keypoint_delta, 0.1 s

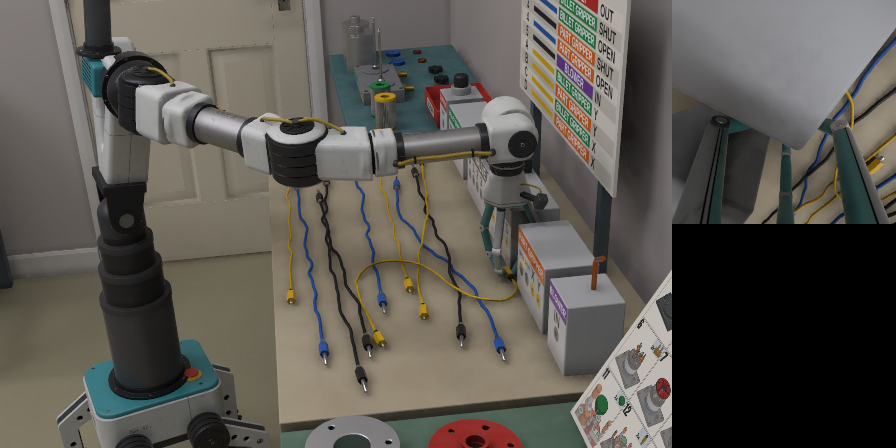R 257 865 1497, 1 100 0, -100 1 -10, 9, tips 0 -16 198, 5 7 196, -5 7 196. Base. Camera 877, -3 45 89, 100 6 0

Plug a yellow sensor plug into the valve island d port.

R500501500491501499509501501t500510497i496494498m503494498 B500500500
